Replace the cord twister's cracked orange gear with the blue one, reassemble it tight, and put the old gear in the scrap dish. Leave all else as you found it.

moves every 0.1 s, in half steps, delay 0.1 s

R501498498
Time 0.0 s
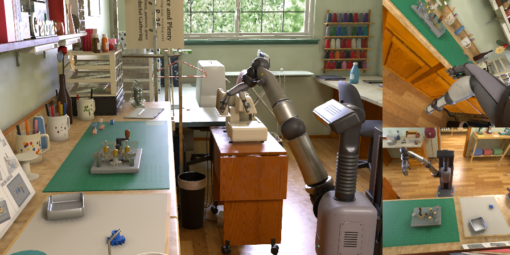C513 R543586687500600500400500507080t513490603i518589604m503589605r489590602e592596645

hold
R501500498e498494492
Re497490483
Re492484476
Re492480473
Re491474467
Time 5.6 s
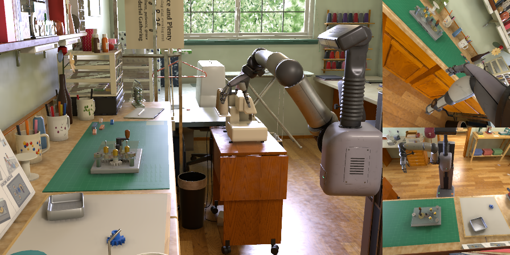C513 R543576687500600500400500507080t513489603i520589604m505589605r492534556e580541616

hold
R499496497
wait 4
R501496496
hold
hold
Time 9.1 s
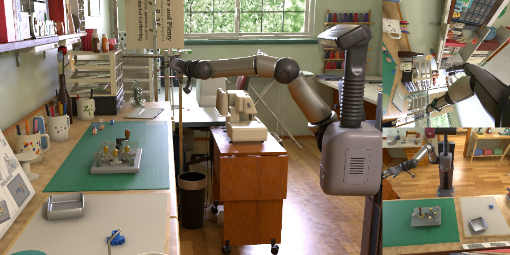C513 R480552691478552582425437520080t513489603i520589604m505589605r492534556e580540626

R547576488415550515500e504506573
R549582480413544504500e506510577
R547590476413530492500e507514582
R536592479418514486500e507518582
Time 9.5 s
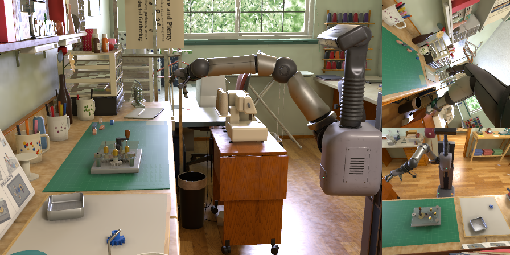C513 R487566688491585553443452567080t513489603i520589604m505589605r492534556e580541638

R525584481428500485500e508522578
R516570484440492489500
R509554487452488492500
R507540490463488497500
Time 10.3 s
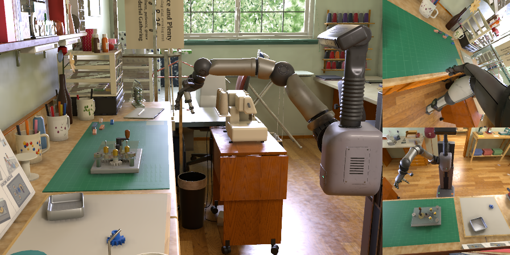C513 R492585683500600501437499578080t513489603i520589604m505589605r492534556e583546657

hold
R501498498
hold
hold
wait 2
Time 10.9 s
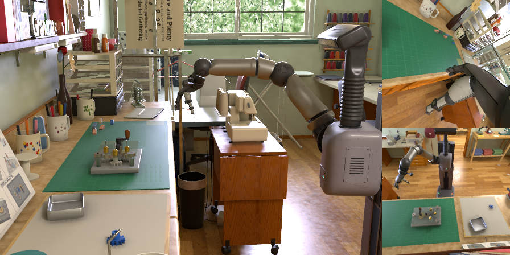C513 R492585683500600500437500578080t513489603i520589604m505589605r492534556e583547657

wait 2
B502501501
B509505504
B521512508
R496500495 B533519513
B543525517
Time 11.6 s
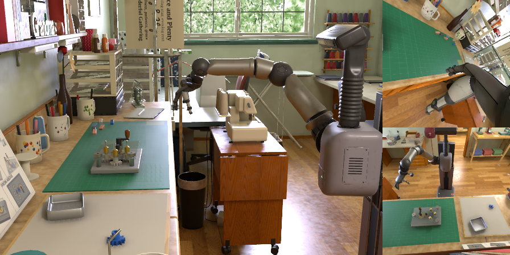C513 R488585680499600500436500577080t513489603i520589604m505589605r492534556e578547655

B550529520
B555531522
B555531522
B553530521
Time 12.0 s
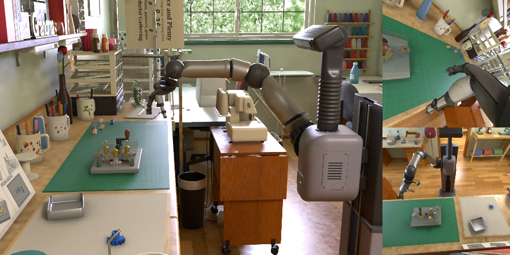C513 R462585661500600500432500573080t513489603i520589604m505589605r492534556e554546641

B547527519
B539522516
B527516511
B515509506
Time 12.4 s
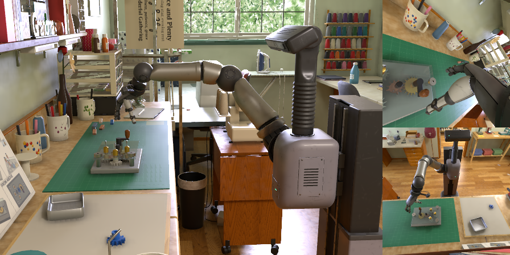C513 R437585641500600500428500570080t513489603i520589604m505589605r492534556e531547627

hold
hold
hold
hold
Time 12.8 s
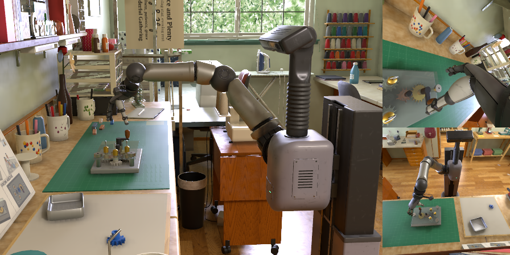C513 R433585637500600500427500569080t513489603i520589604m505589605r492534556e526546624

hold
R501498496
hold
hold
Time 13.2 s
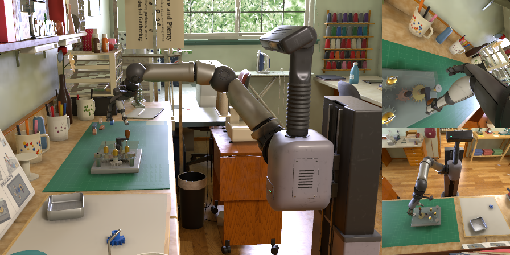C513 R433585637500600500427500569080t513489603i520589604m505589605r492534556e526547624

hold
R502522497t500504501i500494501m500496500
R502546497t500512501i500485501m500488500
R504572498t500511501m500488500
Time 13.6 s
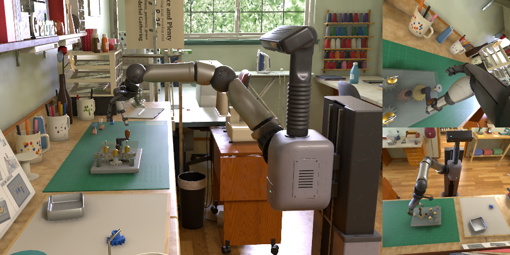C513 R433587637500600500427500569080t513492604i520585605m505587605r492534556e526547624

R501582498t500513500i500489500m500488500
R501578498t500511500i500489500m500488500
R501564498t500512500i500488500m500488500
R501538498t500512500i500494500m500488500
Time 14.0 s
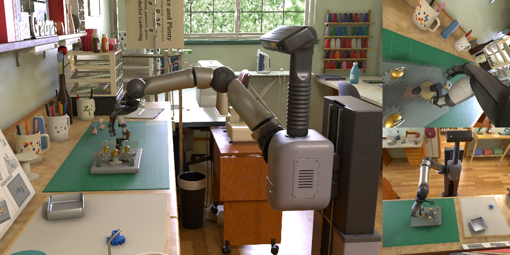C513 R433600637500600500427500569050t513507605i520569606m505571605r492534556e526547625

Rt500513499i500496499m500495499r500500499
Rt500501500i500498500m500497500r499500500
Rt500505499i500496499m500496499
Rt502520495i499488498m500487497r500500498
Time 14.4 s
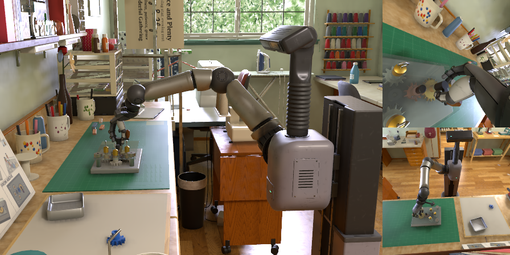C513 R433604637500600500427500569033t513517604i520563605m505563605r491534555e525548625

Rt500506499i500497500m500497500r501500500
Rt500498501m500500501
R501498498t499492502i501499502m500498502r500500501
Ri501497501m500497501
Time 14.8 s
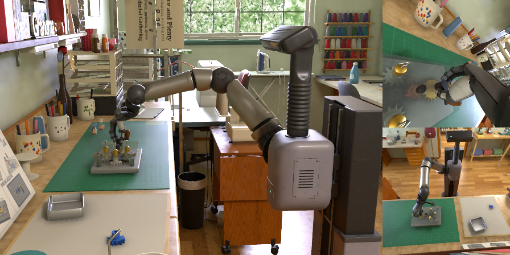C513 R433603637500600500427500569022t513523604i520558605m505558605r492534555e525548625

Rt500497500i500495500m500495500
Rt500499500i500493500m500495500
Ri500493500m500495500
Ri500494500m500495500
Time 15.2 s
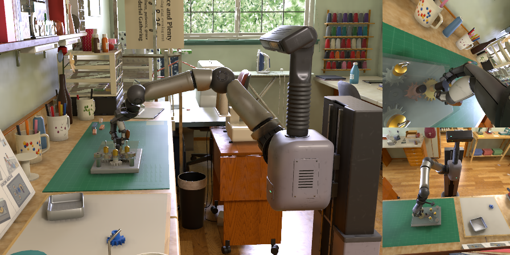C513 R433604637500600500427500569021t513519604i520552606m505552606r492534555e525548625

Rt500506499i499497499m500498499
Rt501514497i498495497m500496497r500500498
Rt502520495i498491496m499493496
Rt502517495m499492496r500500497
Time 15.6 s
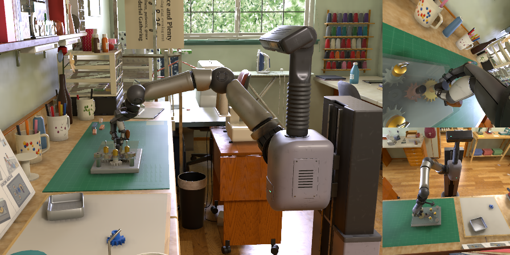C513 R433604637500600500427500569013t513524604i520550605m505550605r492534554e525548625

Rt502516495i498489496m500491496
Rt501513496i498490497m500492497r500500498
Rt501510497i499491497m500493497r500500498
Rr500500498
Rm500493497r500500498
Ri498492497r500500498
hold
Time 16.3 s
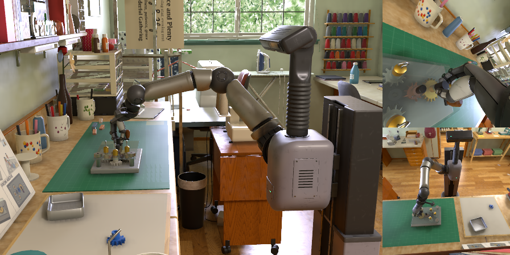C513 R433604637500600500428500569011t513525604i521549605m505549605r492534550e525548625

R502490497
R504480498t501513496i498491497r500501499
R504468498501498503500t501515495i498490496m499492496
R503458499499496504500t501517494m499491496r500501499e512496511
R498458511498490511500t501514496i497491497m500493497r500501499
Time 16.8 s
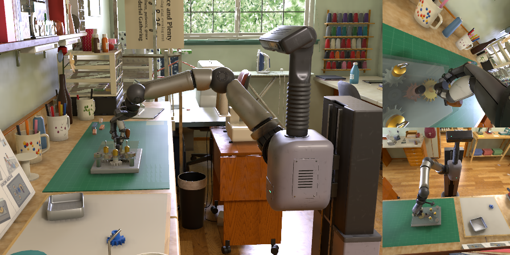C513 R433602637500600500427500569011t513525604i521549605m505549605r492535548e526547625

R488464533493484517500t501511497i498493498m500494498
R473474559489476527500r500501499
R464484579488470533500
R457496589488468535500i498493497
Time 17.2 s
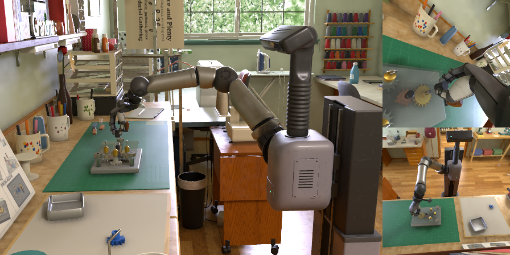C513 R431596641492600496422496563011t512524604i521549606m505549605r492536547e529548630

R455506592488466535500t502514496i498492497m500493497
R458516587488468535500t502516495i498491496m500492496
R465528578487468537500t502518494i498490496
R474546564487468537500
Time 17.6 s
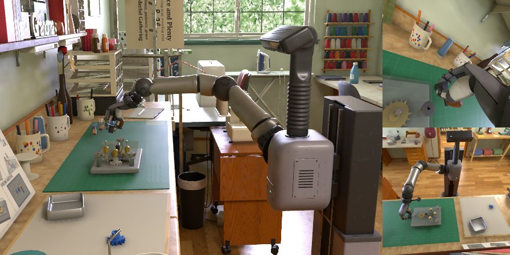C513 R423596655474596485413484548011t512524604i521548605m505549605r492536547e529559643

R481562550487468537500m499492496
R488574535488470535500t503518494
R494576523490472532500
R500570514492480526500
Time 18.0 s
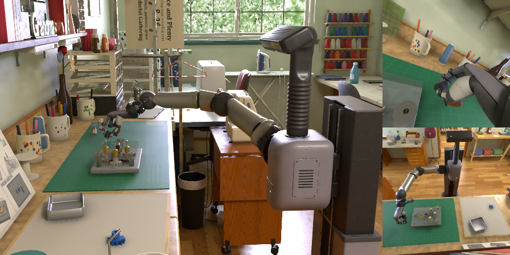C513 R418605664460587472411469533011t512525604i521548605m505549605r492536547e529576653

R503556507496488517500
R503538502t502512497i498494498m500495498
hold
hold
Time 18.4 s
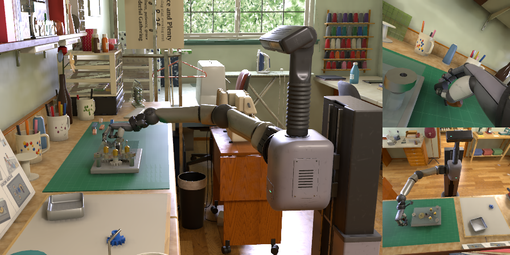C513 R417616666453581465412460526011t512525604i521548605m505549605r492536547e530586656

R502500497i498493497
hold
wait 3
R502500497
hold
